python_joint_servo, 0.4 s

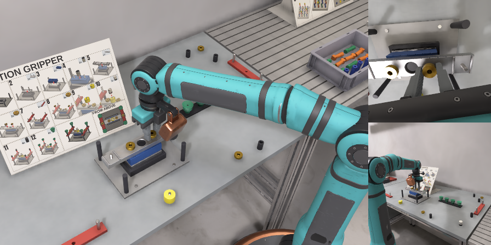R joints -25 -6 106 0 80 -164, 542 227 107, -1 0 -100, 16 -99 0, 26. Base. Camera -172 696 1031, 54 -45 -72, -60 -80 4
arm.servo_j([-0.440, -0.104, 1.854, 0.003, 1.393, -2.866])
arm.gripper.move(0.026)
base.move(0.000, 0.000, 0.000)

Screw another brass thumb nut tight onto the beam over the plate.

arm.servo_j([-0.439, -0.104, 1.856, 0.005, 1.391, -2.055])
arm.gripper.move(0.015)
